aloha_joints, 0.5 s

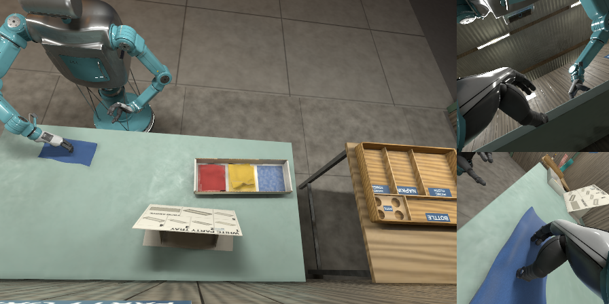R joints 82 29 -79 79 93 -56 -35, 568 -64 815, 0 0 -100, 22 97 0, 70, tips 15 4 124, 21 89 125, 4 90 125. L joints 5 34 -60 87 -143 -84 150, 354 129 789, 92 -38 9, 9 0 -100, 60, tips 15 -9 124, 21 -84 125, 4 -84 126. Torso joints 223. Base. Camera 1133 638 2076, -42 11 -90, 0 99 13
[0.084, 0.597, -1.053, 1.510, -2.491, -1.471, 2.627, 0.62, 0.015, -0.009, 0.124, 0.021, -0.084, 0.125, 0.004, -0.084, 0.126, 1.422, 0.500, -1.378, 1.376, 1.616, -0.970, -0.609, 0.73, 0.015, 0.004, 0.124, 0.021, 0.089, 0.125, 0.004, 0.090, 0.125, 0.223, 0.000, 0.000, 0.000]

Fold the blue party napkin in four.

[0.084, 0.597, -1.053, 1.510, -2.491, -1.471, 2.626, 0.62, 0.015, -0.009, 0.124, 0.021, -0.084, 0.125, 0.004, -0.084, 0.126, 1.419, 0.578, -1.438, 1.629, 1.303, -0.876, -0.051, 0.73, 0.015, 0.005, 0.124, 0.021, 0.089, 0.125, 0.005, 0.089, 0.125, 0.223, 0.000, 0.000, 0.000]
